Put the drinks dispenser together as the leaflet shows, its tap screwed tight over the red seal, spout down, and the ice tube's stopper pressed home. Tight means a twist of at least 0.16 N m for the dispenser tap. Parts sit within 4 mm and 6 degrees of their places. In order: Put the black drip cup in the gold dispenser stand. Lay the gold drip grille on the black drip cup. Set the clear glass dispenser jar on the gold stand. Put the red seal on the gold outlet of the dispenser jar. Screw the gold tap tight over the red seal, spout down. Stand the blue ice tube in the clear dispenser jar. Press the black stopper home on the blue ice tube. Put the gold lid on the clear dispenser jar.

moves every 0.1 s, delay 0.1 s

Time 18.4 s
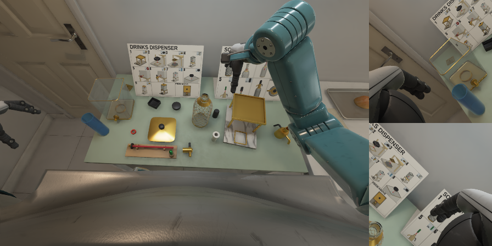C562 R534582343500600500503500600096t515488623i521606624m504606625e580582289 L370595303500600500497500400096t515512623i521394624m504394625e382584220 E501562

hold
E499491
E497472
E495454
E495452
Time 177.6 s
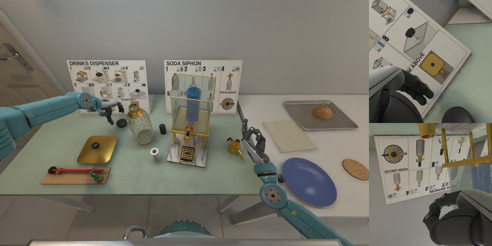C550 R565593330544445571430528565000t533578594i529610621m505540564e600596222 L406636380500600500473500404075t515498625i521408626m504408625e390556293 E500550

L503520499
L501516499
L500511500
L500505500
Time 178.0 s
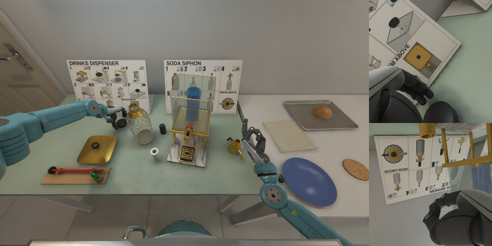C550 R565593330544445571430528565000t533578594i529610621m505540564e600596222 L407644379499600500473500404075t515498625i521408626m504408625e394561294 E500550

hold
hold
hold
L499500499
L499499498499501499500t501498500i500501500m500503500
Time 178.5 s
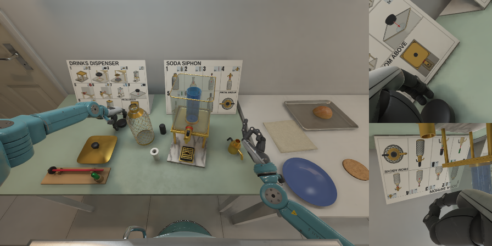C550 R565593330544445571430528565000t533578594i529610621m505540564e600596222 L407645379499600500473500404075t515498625i521408626m504408625e395562294 E500550

Lt501496500i500504500m500505500
L500500500500500500500t500496500m500505500
Lt500496500i500504500m500505500
Lt500496500i500504500m500505500
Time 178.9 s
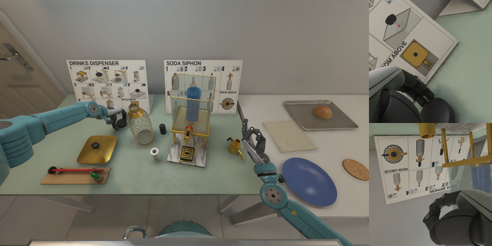C550 R565593330544445571430528565000t533578594i529610621m505540564e600596222 L407645379500600500473500404068t515495624i521411626m504412625e395563294 E500550

Lt500496500i500504500m500505500
Lt500496500i500504500m500505500
Lt500496500i500504500m500505500
Lt500496500i500504500m500505500
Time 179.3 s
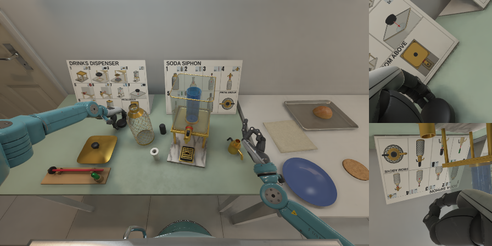C550 R565593330544445571430528565000t533578594i529610621m505540564e600596222 L407645379500600500473500404058t515491624i521416626m504418625e395562294 E500550

Lt500496500i500505500m500505500
Lt500501500i500505500m500502500
Li500505500m500500499
Lt500496500i500502500m500502500
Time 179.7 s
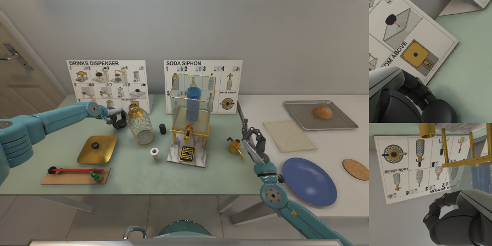C550 R565593330544445571430528565000t533578594i529610621m505540564e600596222 L407645379500600500473500404052t515489625i521421626m504422626e395562294 E500550

L500498499t501487499i500505499m500504499
L500495499t501479497i499510498m500507498
L500489500t501479497i499512498m500507498
L500484500t501479497i499514498m500509499
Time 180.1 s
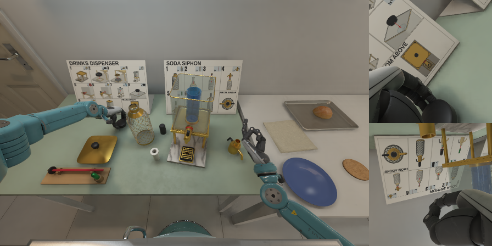C550 R565593330544445571430528565000t533578594i529610621m505540564e600596222 L407644379500600500473500404049t516487624i521422625m504423625e394561293 E500550

L500478500
L500476499
L499479499i500513498m501508498
L500484500
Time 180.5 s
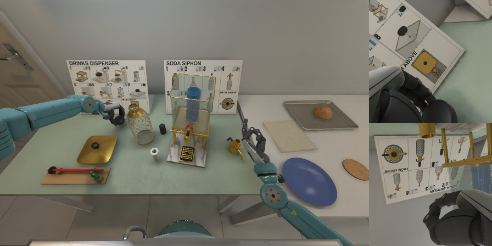C550 R565593330544445571430528565000t533578594i529610621m505540564e600596222 L407636378500600500473500404048t516487624i521423626m503424626e389555293 E500550

L500491500
hold
hold
hold
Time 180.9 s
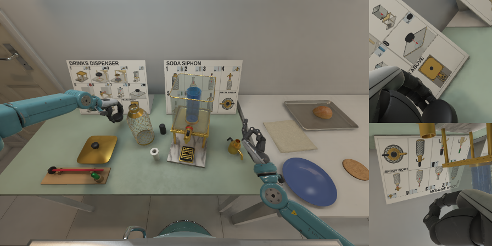C550 R565593330544445571430528565000t533578594i529610621m505540564e600596222 L407631378500600500473500404048t516487625i521423626m504424626e387553292 E500550

L507489503500501500500
L514476506500503500500e501484505
L521465508500504500500
L526459508500505500500
